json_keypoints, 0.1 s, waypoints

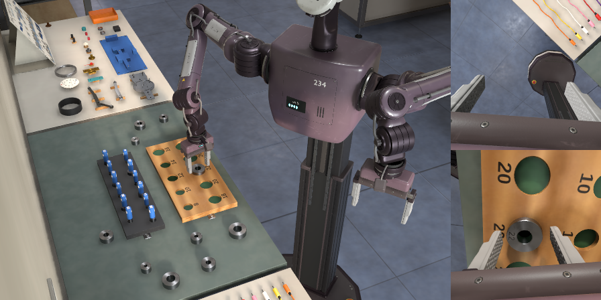R 145 -392 31, 0 0 -100, 91 -41 0, 65. L 428 321 401, 0 0 -100, 0 -100 0, 110. Base. Camera 1445 519 1350, -67 -41 -62, -51 86 -1
{"right": {"points": [145.1, -392.1, 150.7, 106.6, -375.1, 30.6, 183.8, -409.8, 30.8]}, "left": {"points": [428.4, 320.7, 521.0, 428.2, 255.9, 400.9, 428.2, 385.9, 401.1]}, "base": [0.0, 0.0, 0.000]}

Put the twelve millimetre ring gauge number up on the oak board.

{"right": {"points": [173.9, -376.7, 169.3, 137.8, -359.5, 49.1, 212.2, -393.0, 49.6]}, "left": {"points": [428.6, 321.2, 520.3, 428.5, 256.3, 400.3, 428.5, 386.3, 400.4]}, "base": [-0.2, -0.1, 0.000]}
